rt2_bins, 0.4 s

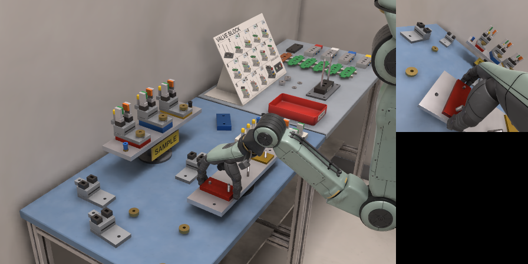R 479 -15 930, 4 -3 -100, 96 -27 5, 94, tips 19 0 149, 30 113 150, 9 114 149, -14 51 68. Base. Camera 152 1074 1763, 29 -82 -50, -94 -34 0

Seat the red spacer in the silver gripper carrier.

0 128 128 129 128 128 128 74 127 105 128 129 141 127 128 139 129 128 128 128 128 128 128
